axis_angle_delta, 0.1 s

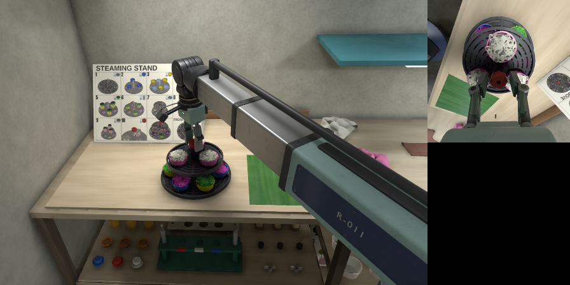R 657 -422 944, 0 0 -100, 85 -53 0, 44. Base. Camera 272 268 1456, 35 -76 -55, -91 -40 -3

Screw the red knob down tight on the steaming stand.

position: 0.0 0.0 0.0; rotation: 0.00 0.00 1.00 27.0
base: 0.0 0.0 0.0
